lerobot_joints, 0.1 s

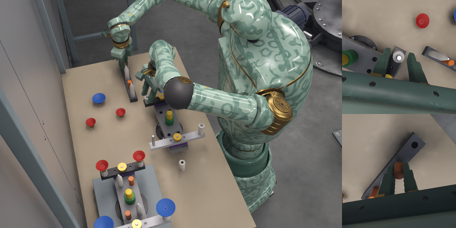R joints 97 52 -94 97 -124 103 44, 513 -284 63, 0 0 -100, -51 -86 0, 16. L joints 122 -2 -109 100 -114 92 -87, 439 -42 122, 31 13 -94, 37 -93 0, 34. Torso joints 303. Base. Camera 503 857 1223, -10 -59 -80, -99 16 1
{"right_j1.pos": 97.4, "right_j2.pos": 51.7, "right_j3.pos": -93.8, "right_j4.pos": 97.2, "right_j5.pos": -123.7, "right_j6.pos": 103.0, "right_j7.pos": 43.8, "right_grip.pos": 15, "left_j1.pos": 122.2, "left_j2.pos": -2.0, "left_j3.pos": -109.4, "left_j4.pos": 99.9, "left_j5.pos": -114.0, "left_j6.pos": 92.1, "left_j7.pos": -86.5, "left_grip.pos": 31, "t1.pos": 303.4, "forward.pos": 0.0, "left.pos": 0.0, "turn_left.pos": 0.0}

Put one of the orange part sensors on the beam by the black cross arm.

{"right_j1.pos": 103.8, "right_j2.pos": 51.6, "right_j3.pos": -93.5, "right_j4.pos": 97.5, "right_j5.pos": -122.3, "right_j6.pos": 109.8, "right_j7.pos": 40.7, "right_grip.pos": 0, "left_j1.pos": 127.2, "left_j2.pos": -0.4, "left_j3.pos": -106.1, "left_j4.pos": 99.3, "left_j5.pos": -110.0, "left_j6.pos": 95.6, "left_j7.pos": -91.1, "left_grip.pos": 31, "t1.pos": 303.2, "forward.pos": -0.1, "left.pos": 0.0, "turn_left.pos": 0.0}
